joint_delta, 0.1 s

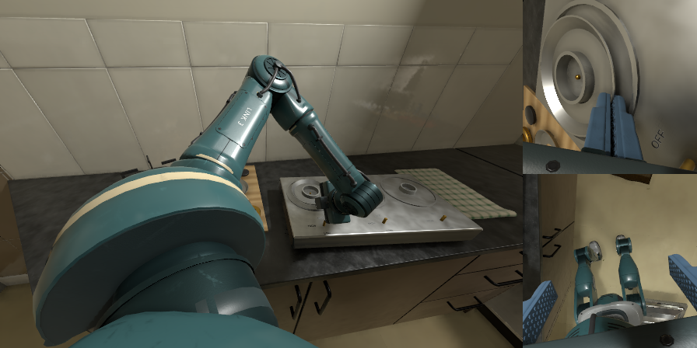R joints 140 21 -97 70 -47 115 -124, 403 -107 479, 0 0 -100, 0 -100 0, 110. L joints -58 142 35 119 68 -83 57, 441 340 94, 27 63 -73, -27 -67 -69, 2. Torso joints 405. Base. Head 60 34. Camera 73 77 492, 41 72 -56, 87 -50 0

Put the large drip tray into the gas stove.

L500500500500500500500514 B500500500
